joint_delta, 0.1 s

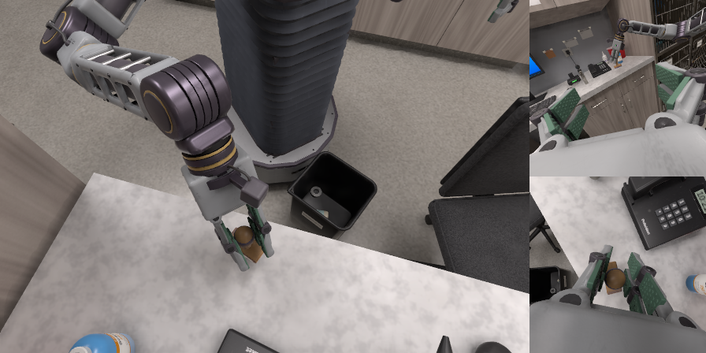R joints 42 59 -22 99 -123 83 19, 675 -448 991, 57 -1 -82, 1 -100 1, 28. L joints 7 21 7 129 -84 75 -42, 474 118 1071, 26 -96 -7, -96 -26 -3, 112. Torso joints 269. Camera 787 -483 1458, -38 21 -90, 48 88 0

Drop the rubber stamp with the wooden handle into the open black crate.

R510498499498502509499490
